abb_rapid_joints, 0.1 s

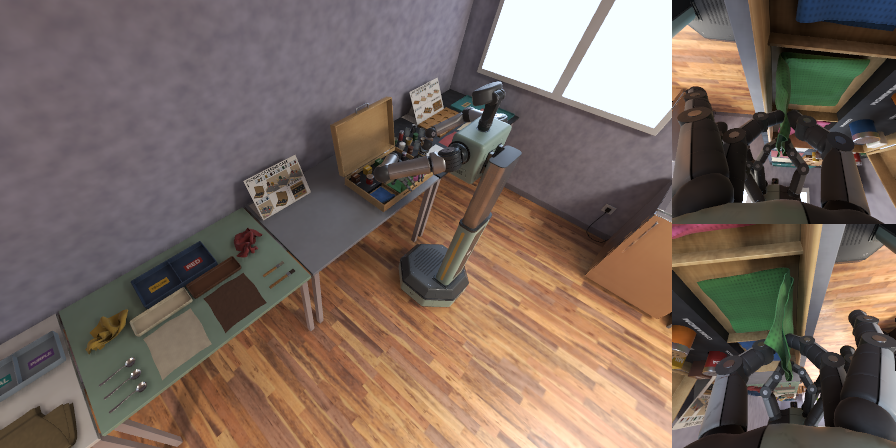R joints 66 39 -97 107 -49 -11 -32, 428 -39 129, -1 45 -89, -100 0 1, 0, tips 0 -11 143, 23 78 145, 0 7 145, -23 78 145. L joints 65 43 -97 108 -49 -9 -35, 426 64 128, -2 -46 -89, 100 0 -2, 0, tips 0 11 143, 23 -89 140, 0 -6 143, -23 -78 145. Torso joints 895. Base. Camera -493 1530 1618, 48 -43 -76, -67 -74 -1
T_ROB_R: MoveAbsJ [65.7,39.3,-96.7,106.9,-49.3,-10.6,-32.3], vmax, fine, tool0;
T_ROB_R: g_MoveTo 0.0;
T_ROB_R: Set_thumb [0.0,-10.5,143.3];
T_ROB_R: Set_index [23.0,77.9,144.9];
T_ROB_R: Set_middle [0.0,6.8,144.7];
T_ROB_R: Set_ring [-23.0,77.6,145.4];
T_ROB_L: MoveAbsJ [65.2,43.3,-96.6,108.0,-48.6,-9.2,-34.5], vmax, fine, tool0;
T_ROB_L: g_MoveTo 0.0;
T_ROB_L: Set_thumb [0.0,11.2,142.9];
T_ROB_L: Set_index [23.0,-88.7,140.3];
T_ROB_L: Set_middle [0.0,-6.3,143.4];
T_ROB_L: Set_ring [-23.0,-77.6,144.8];
Set_torso [895.5];
Set_base [0.0,0.0,0.0];

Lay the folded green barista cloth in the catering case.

T_ROB_R: MoveAbsJ [65.3,37.5,-96.7,102.4,-49.9,-7.5,-33.0], vmax, fine, tool0;
T_ROB_R: Set_thumb [0.0,6.9,134.4];
T_ROB_R: Set_middle [0.0,-18.7,130.0];
T_ROB_L: MoveAbsJ [65.1,41.2,-96.7,103.3,-49.5,-5.7,-35.5], vmax, fine, tool0;
T_ROB_L: Set_thumb [0.0,-4.0,135.5];
T_ROB_L: Set_index [23.0,-89.1,140.2];
T_ROB_L: Set_middle [0.0,16.8,130.1];
Set_base [0.1,0.1,0.0];
